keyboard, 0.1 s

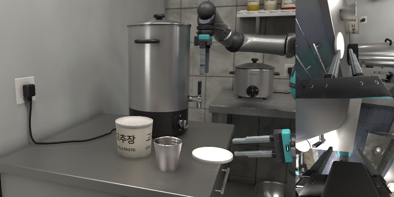R 223 93 1166, 0 100 0, 35 0 94, 80. L 255 280 801, -88 19 43, -17 -98 8, 26. Camera 319, 0 17 99, 100 0 0

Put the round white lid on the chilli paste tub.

L> d2 f10 s1 i1 j3
